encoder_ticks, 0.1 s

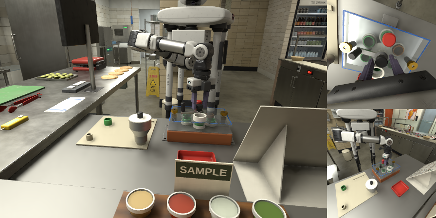R joints 35 109 -88 114 -72 84 32, 643 179 129, 0 0 -100, -72 70 0, 43. Torso joints 639. Base. Camera 1449 338 418, -87 -35 -36, -38 93 1
2444,3287,1043,3345,1230,3004,2418,43,639,0,0,2048

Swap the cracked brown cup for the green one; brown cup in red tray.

2445,3282,1047,3345,1227,3009,2766,43,639,0,0,2048
